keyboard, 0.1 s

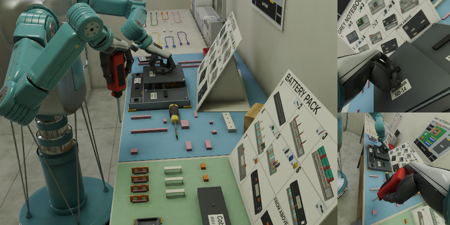R -162 386 1012, -3 99 15, 58 -10 81, 35, tips 15 13 124, 21 63 125, 3 64 125. L -48 566 1465, 3 100 2, -100 3 -9, 2, tips 18 -35 106, 19 -59 108, 6 -45 63. Base. Camera 624, -2 45 89, 100 5 0

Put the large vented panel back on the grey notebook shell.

R> x15 L> f3 x2
